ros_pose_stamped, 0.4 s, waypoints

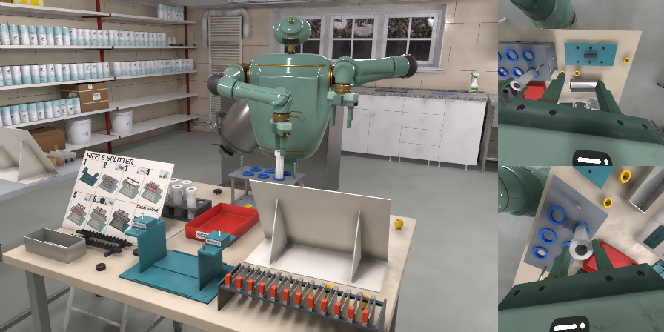R 411 22 259, 0 0 -100, 85 53 0, 41. L 381 252 375, 0 0 -100, 42 91 0, 58. Base. Camera 2051 271 663, -94 -22 -27, -23 97 1
right_pose: {position: {x: 0.4108, y: 0.0217, z: 0.2589}, orientation: {x: 0.483, y: 0.876, z: 0.001, w: 0.000}}
right_gripper: {position: 0.0409}
left_pose: {position: {x: 0.3810, y: 0.2516, z: 0.3752}, orientation: {x: -0.216, y: -0.976, z: 0.000, w: 0.002}}
left_gripper: {position: 0.0577}
base: {forward: 0.0000, left: 0.0000, turn_left: 0.000}

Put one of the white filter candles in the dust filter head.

right_pose: {position: {x: 0.4113, y: 0.0218, z: 0.2474}, orientation: {x: 0.483, y: 0.876, z: 0.001, w: 0.000}}
right_gripper: {position: 0.0360}
left_pose: {position: {x: 0.3809, y: 0.2516, z: 0.3752}, orientation: {x: -0.216, y: -0.976, z: 0.000, w: 0.002}}
